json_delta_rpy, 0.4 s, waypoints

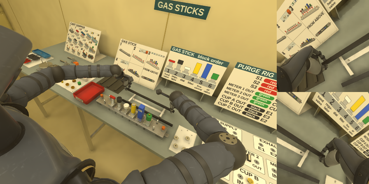R 678 -216 894, 0 0 -100, 100 -2 0, 1, tips 14 35 124, 16 58 125, 7 44 64, -10 42 57, -22 41 52. L 686 136 894, 0 1 -100, -100 2 0, 1, tips 17 -35 124, 22 -58 126, 6 -44 63, -10 -41 57, -22 -41 51. Base. Camera 67 -277 1520, 67 34 -66, 51 -85 8

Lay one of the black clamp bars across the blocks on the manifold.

{"right": {"position": {"x": -80.3, "y": 29.4, "z": 28.0}, "rotation": {"roll": 0.3, "pitch": 0.2, "yaw": 0.7}, "grip": 0.00, "thumb": {"thumb_x": 4.0, "thumb_y": 20.1, "thumb_z": -8.1}, "index": {"index_x": 3.9, "index_y": -20.2, "index_z": -8.2}, "middle": {"middle_x": 0.0, "middle_y": 1.0, "middle_z": -1.8}, "ring": {"ring_x": -0.4, "ring_y": 0.3, "ring_z": -0.2}, "little": {"little_x": 0.1, "little_y": 0.9, "little_z": -0.8}}, "left": {"position": {"x": -85.9, "y": 27.4, "z": 27.4}, "rotation": {"roll": -0.3, "pitch": 0.1, "yaw": 0.5}, "grip": 0.00, "thumb": {"thumb_x": 1.7, "thumb_y": -19.9, "thumb_z": -8.0}, "index": {"index_x": -2.3, "index_y": 19.7, "index_z": -9.1}, "middle": {"middle_x": 0.0, "middle_y": -0.8, "middle_z": -0.7}, "ring": {"ring_x": -1.0, "ring_y": -1.5, "ring_z": -1.3}, "little": {"little_x": 0.3, "little_y": 0.0, "little_z": -0.2}}, "base": {"forward": -0.1, "left": 0.0, "turn_left": 0.0}}
